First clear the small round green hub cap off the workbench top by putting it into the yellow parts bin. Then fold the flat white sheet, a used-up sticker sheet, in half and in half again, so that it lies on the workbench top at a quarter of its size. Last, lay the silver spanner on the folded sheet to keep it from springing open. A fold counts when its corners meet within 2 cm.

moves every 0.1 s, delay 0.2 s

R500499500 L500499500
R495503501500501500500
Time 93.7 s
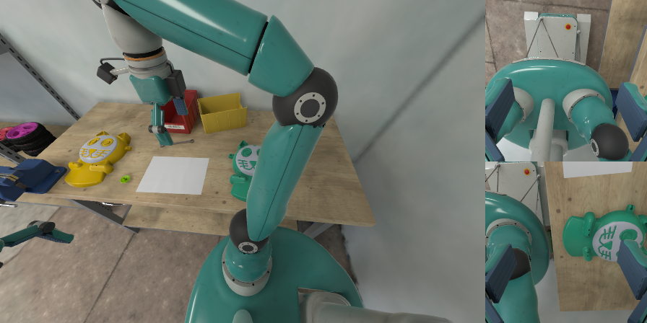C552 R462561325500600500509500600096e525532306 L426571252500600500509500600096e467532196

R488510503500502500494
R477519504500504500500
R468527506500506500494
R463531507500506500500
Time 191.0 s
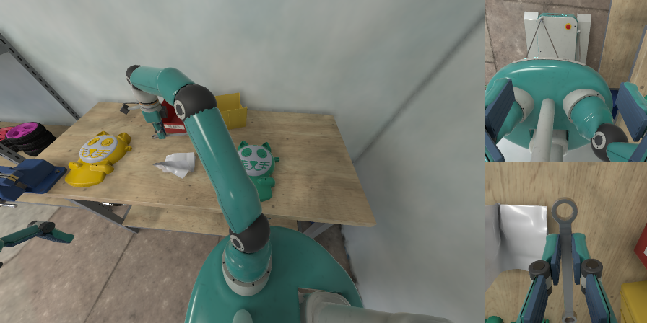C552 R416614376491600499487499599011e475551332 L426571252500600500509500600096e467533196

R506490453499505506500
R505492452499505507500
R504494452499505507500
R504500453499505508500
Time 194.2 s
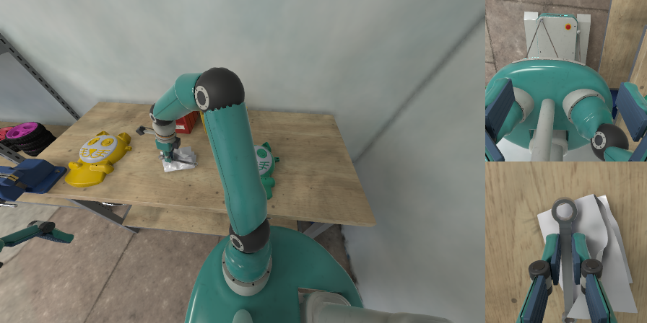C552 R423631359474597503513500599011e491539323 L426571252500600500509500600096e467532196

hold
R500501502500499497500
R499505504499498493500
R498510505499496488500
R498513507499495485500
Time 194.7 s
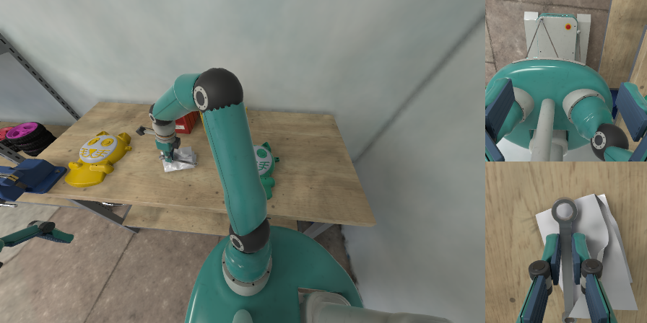C552 R423632360476597503512500599011e489540323 L426571252500600500509500600096e467532196

R498514507499495484500
R499513506499495485500
R499510504500496488500
R499507502500497491500
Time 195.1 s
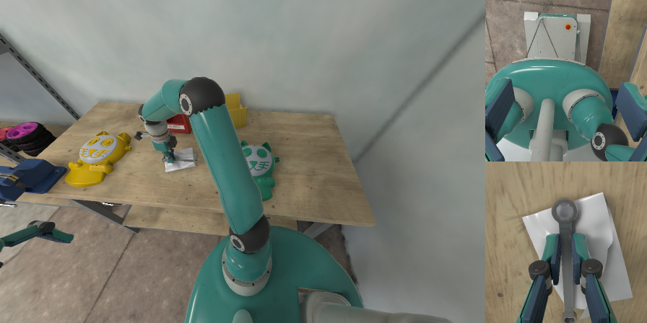C552 R422637362496600500505500600011e479547328 L426571252500600500509500600096e467532196

R500503501500498495500
hold
R501500500
hold
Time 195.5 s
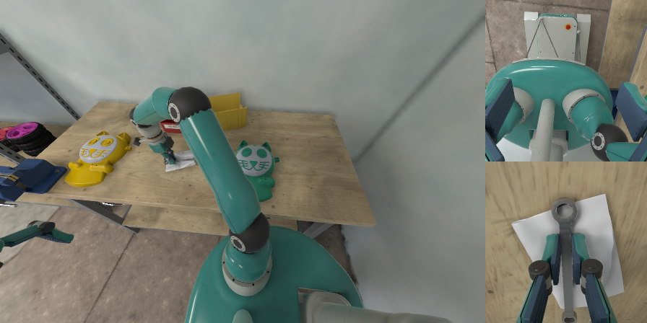C552 R422641364511599500500500600011e472552331 L426571252500600500509500600096e467532196

hold
R501500500500500502500
R501501500500500505500
R502502500500500509500
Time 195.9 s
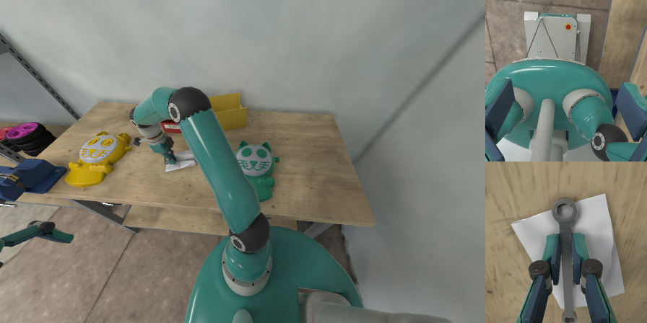C552 R422641364510599500500500600011e472552331 L426571252500600500509500600096e467533196

R502502500500500511500
R502501500500500510500
R501501500500501507516
R501500500
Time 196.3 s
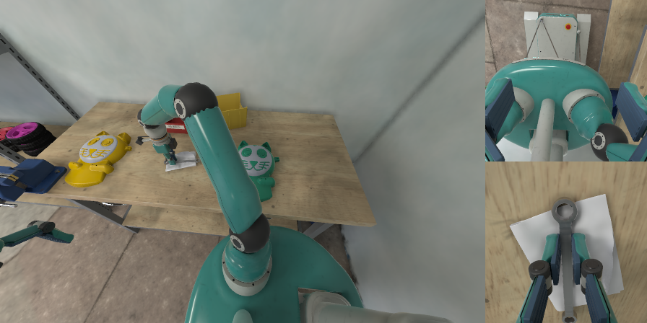C552 R422642364498600500500500600011e477549330 L426571252500600500509500600096e467533196

R500499500500500501500
hold
hold
hold
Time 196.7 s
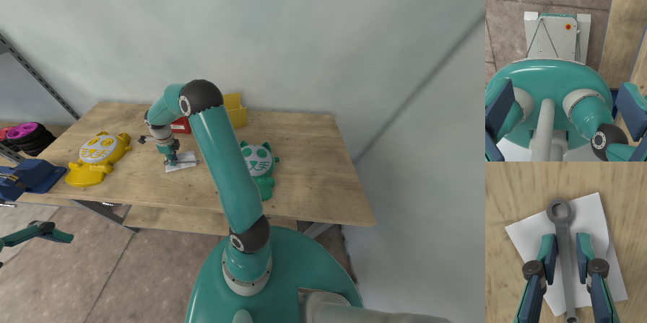C552 R422642364491600500501500600026e479548330 L426571252500600500509500600096e467533196

hold
R501495500
R501491500500500500497
R502486499500499499500
R504484498500497498492
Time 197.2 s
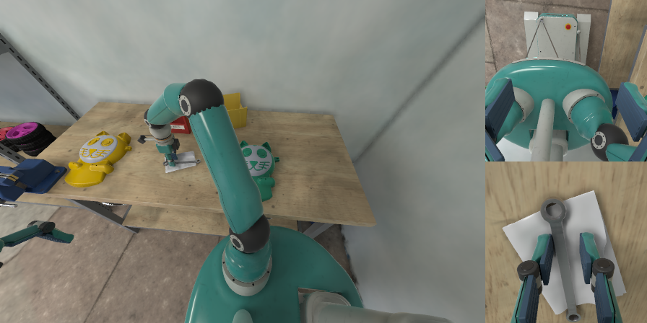C552 R422641364492600500501500600027e479547330 L426571252500600500509500600096e467532196

R509485495501493495500
R514487493501490492494
R515489491501488491500
R515490492501488491496
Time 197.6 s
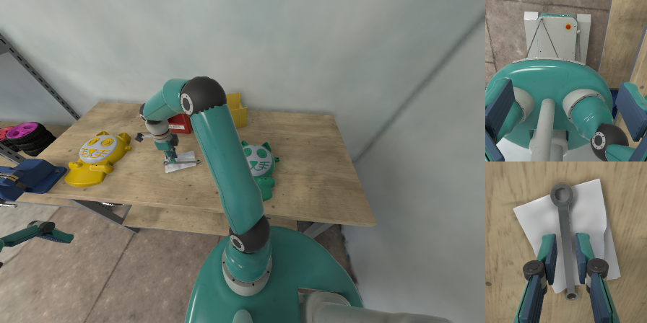C552 R425635362497600501493499600018e481545328 L426571252500600500509500600096e467533196

R513492493501490493500
R509494495500493495500
R505496497500497497500
R502498500
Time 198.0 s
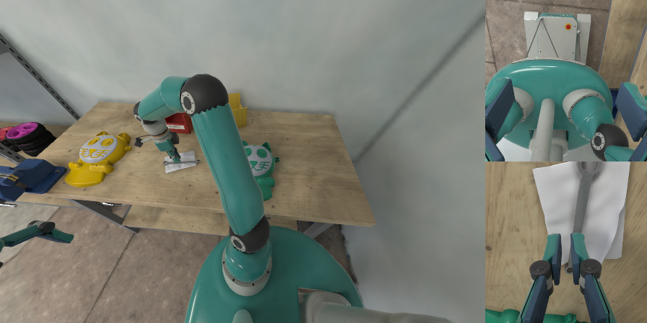C552 R431632359508600502477499597010e482543325 L426571252500600500509500600096e467533196

hold
hold
R502502499501498503503
R503506498502496506497
R505510497503495508500
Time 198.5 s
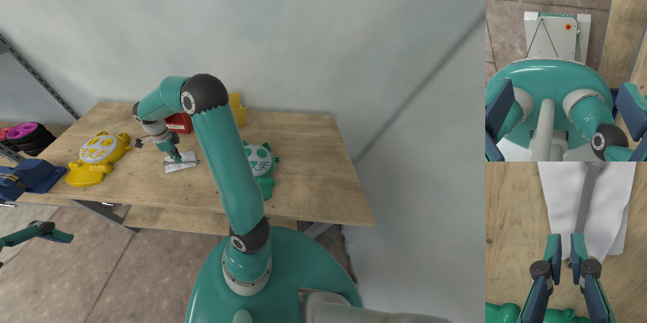C552 R432632359510599503476500597009e482543325 L426571252500600500509500600096e467533196

R505514497504496508500
R504515498502497505500
R502515499
R501512500
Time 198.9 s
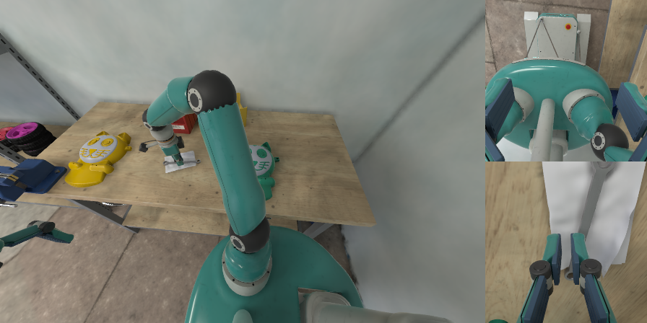C552 R433636358499600507470493595005e487540323 L426571252500600500509500600096e467533196

R501509500
R501506499
R500504500
hold
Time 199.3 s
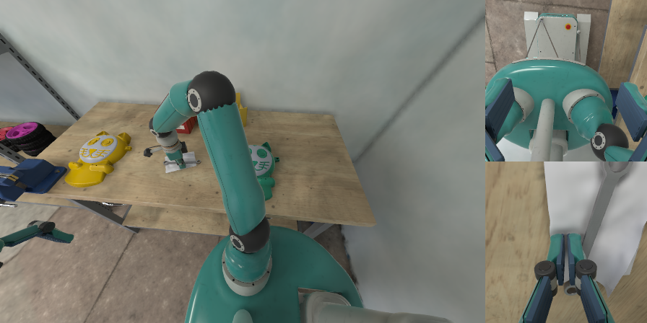C552 R434642357498600507469492595003e486541325 L426571252500600500509500600096e467532196

hold
R500502500
R500502501500500500506
R500502502
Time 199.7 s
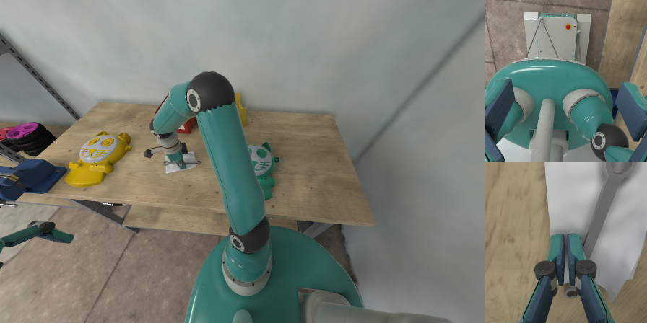C552 R434643357498600507469492595003e485542325 L426571252500600500509500600096e467533196

R499501503499500500512
R499501504498500500500
R499502504498500499511
R499502504
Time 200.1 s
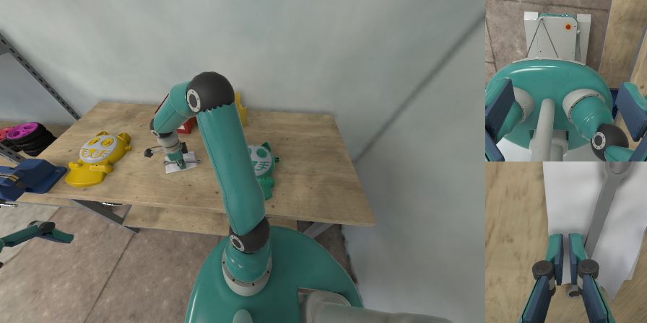C552 R433643358497600506469493595014e485542326 L426571252500600500509500600096e467533196

R499502504499500499509
R499502504
R499502504499500500509
R499501504
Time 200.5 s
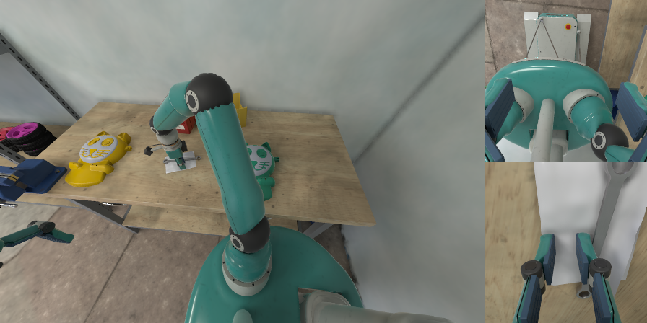C552 R433643360498600505469495595026e484543327 L426571252500600500509500600096e467533196

R499502504499500499506
R499502504
R500502503500500500503
R500502503
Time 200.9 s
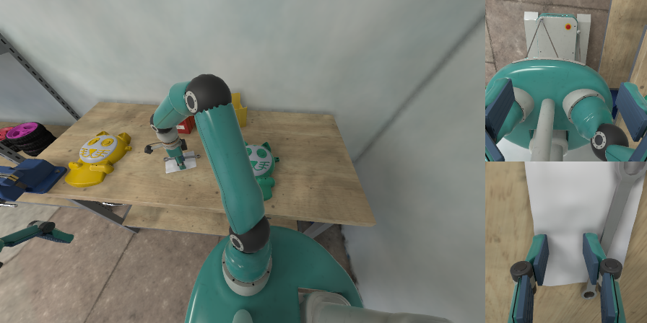C552 R432643361499600503469497595039e483544328 L426571252500600500509500600096e467533196

R500501502
hold
hold
R500502501
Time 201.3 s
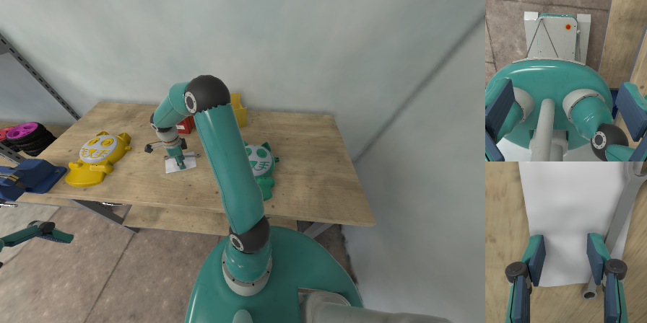C552 R432643362499600503468497595043e483545328 L426571252500600500509500600096e467533196

hold
hold
R501498500
R501493500
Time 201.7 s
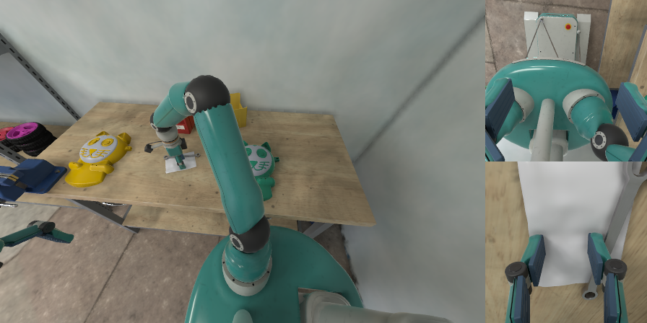C552 R432643362499600503468497595043e483545328 L426571252500600500509500600096e467533196

R502486499
R503477499500500499513
R505467501500500496500
R507460504501500494524
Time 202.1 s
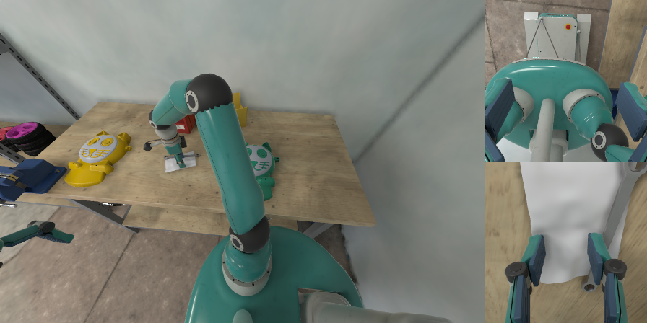C552 R433637362500600503468497595043e485543326 L426571252500600500509500600096e467533196

R509456505501501493500
R509457505500501493522
R508465505500500494500
R505475504500500495500
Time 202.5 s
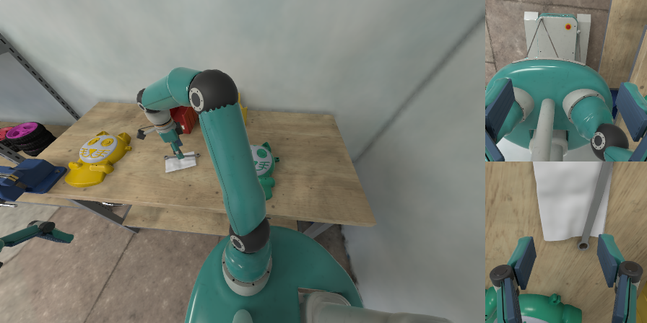C552 R436619364509600504469499595073e488540323 L426571252500600500509500600096e467533196

R503487502
R501496500
hold
hold
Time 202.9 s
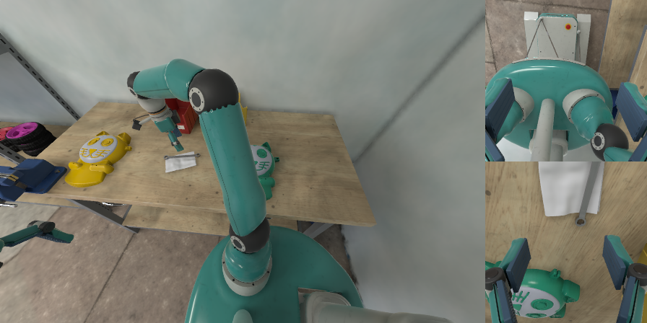C552 R438613365513599504469500595072e488539322 L426571252500600500509500600096e467532196

hold
hold
hold
hold
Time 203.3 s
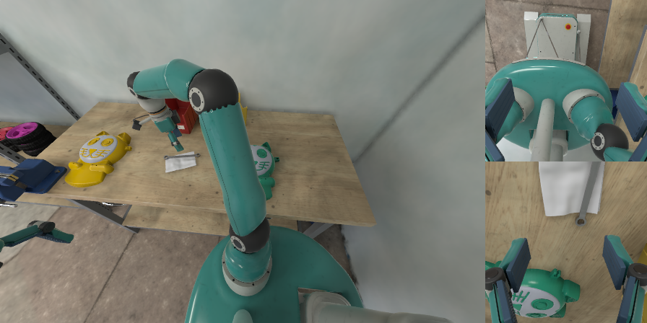C552 R438613365513599504469500595072e488539322 L426571252500600500509500600096e467532196

hold
hold
hold
hold
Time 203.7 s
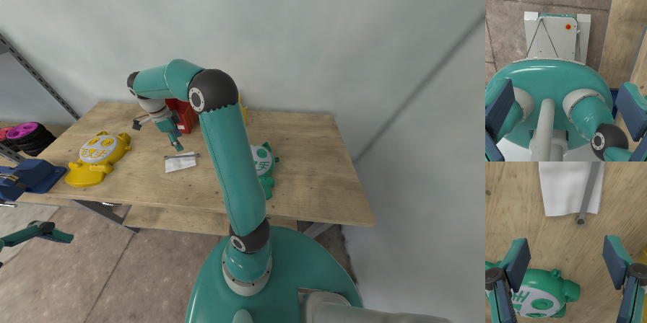C552 R438613365513599504469500595072e488539322 L426571252500600500509500600096e467532196

done
